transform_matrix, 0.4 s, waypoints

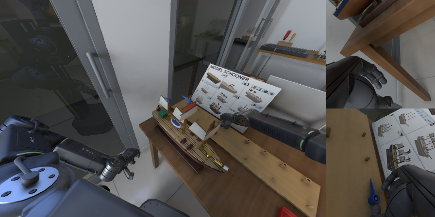R 665 -173 765, 0 1 -100, 93 37 0, 18, tips 14 18 90, 14 61 91, 5 36 62, -9 34 56, -18 33 50. L 305 262 682, 9 0 -100, -100 0 -9, 21, tips 13 -23 105, 19 -57 105, 5 -56 105, -8 -34 55, -18 -32 50. Base. Camera 130 30 1317, 67 26 -69, 35 -94 0
right matrix: -0.366 0.931 0.001 0.665 0.931 0.366 0.009 -0.173 0.008 0.005 -1.000 0.765; gripper: 0.018; thumb: 0.014 0.018 0.090; index: 0.014 0.061 0.091; middle: 0.005 0.036 0.062; ring: -0.009 0.034 0.056; little: -0.018 0.033 0.050
left matrix: -0.003 -0.996 0.086 0.305 -1.000 0.003 0.000 0.262 0.000 -0.086 -0.996 0.682; gripper: 0.021; thumb: 0.013 -0.023 0.105; index: 0.019 -0.057 0.105; middle: 0.005 -0.056 0.105; ring: -0.008 -0.034 0.055; little: -0.018 -0.032 0.050
base: 0.000 0.000 0.000

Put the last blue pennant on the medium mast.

right matrix: -0.365 0.931 0.002 0.664 0.931 0.365 0.010 -0.171 0.009 0.005 -1.000 0.753; ring: -0.009 0.033 0.055
left matrix: -0.003 -0.996 0.086 0.305 -1.000 0.003 -0.001 0.262 0.000 -0.086 -0.996 0.682; thumb: 0.012 -0.023 0.104; ring: -0.008 -0.034 0.056; little: -0.017 -0.032 0.050
